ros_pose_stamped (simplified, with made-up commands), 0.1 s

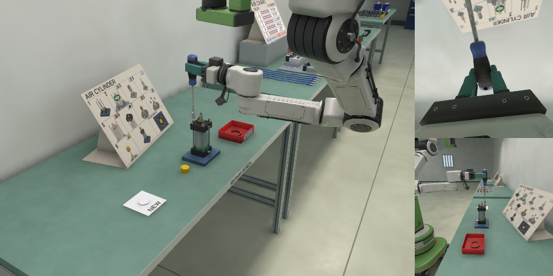R 847 -103 353, 99 15 3, -15 99 -1, 32. Base. Camera -52 676 684, 65 -61 -45, -68 -73 1
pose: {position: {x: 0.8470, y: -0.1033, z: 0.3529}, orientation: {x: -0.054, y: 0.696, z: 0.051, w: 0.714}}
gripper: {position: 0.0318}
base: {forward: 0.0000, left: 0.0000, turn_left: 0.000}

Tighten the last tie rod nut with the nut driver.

pose: {position: {x: 0.8464, y: -0.1030, z: 0.3596}, orientation: {x: -0.088, y: 0.692, z: 0.077, w: 0.712}}
gripper: {position: 0.0000}
base: {forward: 0.0000, left: 0.0001, turn_left: 0.000}
